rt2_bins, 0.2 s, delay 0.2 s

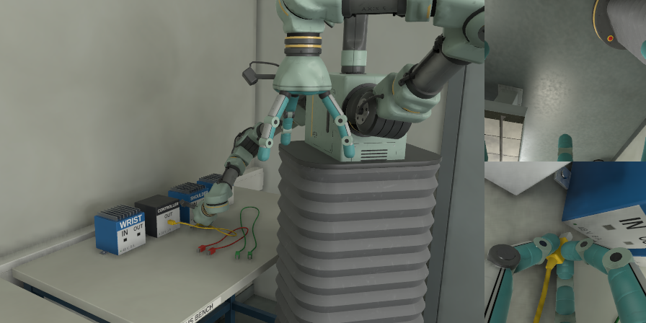R 392 -512 23, 22 -80 -56, -76 -50 42, 6, tips 0 -15 149, 3 2 143, -12 7 147. L 299 413 484, 0 0 -100, 0 -100 0, 142, tips 0 82 147, 71 -41 147, -71 -41 147. Base. Camera 537 1131 627, -19 -96 -22, -98 19 1

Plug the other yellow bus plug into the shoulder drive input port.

0 122 130 136 148 95 130 255 128 128 128 128 128 128 128 128 128 128 128 128 128 128 128 0 128 128 128 128 128 128 128 128 128 128 128 128
